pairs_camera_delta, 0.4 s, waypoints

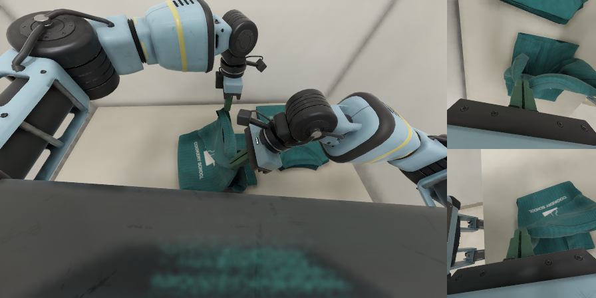R 31 39 404, -57 47 67, -7 -84 53, 2. L 13 -146 509, -9 53 84, 7 85 -53, 2. Base. Camera 1375, 0 -53 -85

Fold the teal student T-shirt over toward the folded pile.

R: position x=-10 y=-11 z=-10 rotation rx=+0.0 ry=-2.0 rz=+1.3 grip=-2 | L: position x=-8 y=-5 z=-7 rotation rx=+0.0 ry=+1.5 rz=-0.9 grip=-2 | base forward=+0 left=+0 turn_left=+0.0
